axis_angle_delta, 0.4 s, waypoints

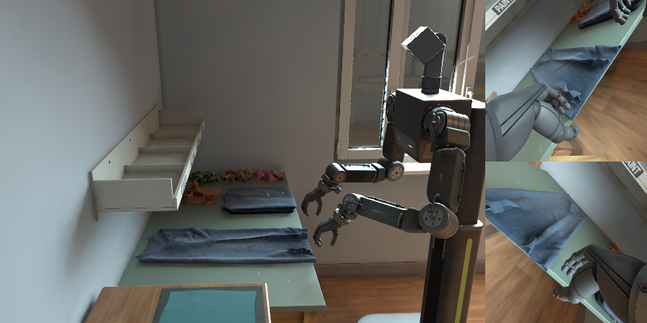R 439 -145 74, 0 -1 -100, 100 2 0, 29, tips 13 18 105, 17 60 106, 3 60 105, -10 61 102, -23 63 92. L 432 113 73, -1 0 -100, -95 32 1, 30, tips 13 -18 104, 18 -61 105, 3 -61 106, -10 -61 102, -23 -63 92. Base. Camera 753 1542 867, -1 -95 -31, -100 2 -2

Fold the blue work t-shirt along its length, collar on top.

right position: 5.1 7.7 -1.1; rotation: 0.06 -0.02 1.00 11.1; gripper: 3.0; thumb: 0.0 0.0 0.0; index: 0.0 0.0 0.0; middle: 0.1 0.0 0.0; ring: 0.0 0.0 0.0; little: 0.0 0.0 0.0
left position: 5.2 1.5 -1.3; rotation: 0.00 -0.01 1.00 11.0; gripper: 3.0; thumb: 0.0 0.0 0.0; index: 0.0 0.0 0.0; middle: 0.0 0.0 0.0; ring: 0.0 0.0 0.0; little: 0.0 0.0 0.0
base: 0.0 0.0 0.0
